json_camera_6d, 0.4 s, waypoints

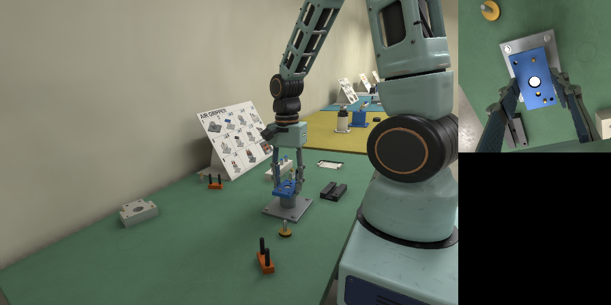R 173 92 730, 8 95 29, -81 -11 58, 53. Base. Camera 400, -8 -95 -30
{"arm": {"position": [0.173, 0.092, 0.730], "rotation": [-0.582, 0.284, -0.762, -0.809, -0.110, 0.577], "gripper": 0.053}, "base": [0.000, 0.000, 0.000]}

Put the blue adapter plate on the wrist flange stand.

{"arm": {"position": [0.173, 0.092, 0.730], "rotation": [-0.590, 0.281, -0.757, -0.804, -0.114, 0.584], "gripper": 0.066}, "base": [0.000, 0.000, 0.001]}
